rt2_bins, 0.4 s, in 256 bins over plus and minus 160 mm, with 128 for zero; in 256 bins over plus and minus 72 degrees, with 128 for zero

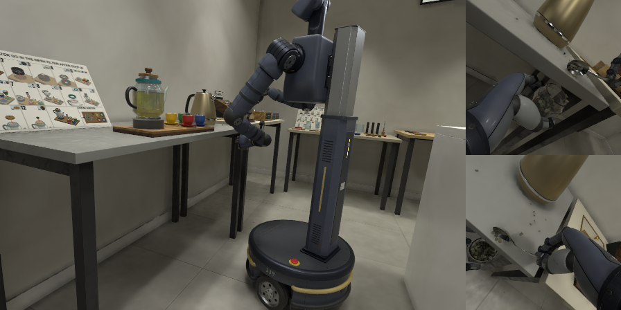R 548 -138 845, 5 -10 -99, 87 49 0, 0, tips 14 42 125, 24 53 125, 7 54 125, -10 43 56, -22 42 51. L 482 -58 720, 67 -69 -26, -72 -70 0, 56, tips 15 -11 125, 24 -82 125, 7 -83 126, -10 -43 56, -22 -41 51. Base. Camera -559 1161 931, 67 -72 -19, -72 -69 7

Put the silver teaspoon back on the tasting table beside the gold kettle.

0 128 128 128 128 128 128 255 128 128 128 128 128 128 128 128 128 128 128 128 128 128 128 128 128 128 128 128 128 146 128 128 128 128 128 128 128 128 128 128 128 128 128 128 128 128 128 128
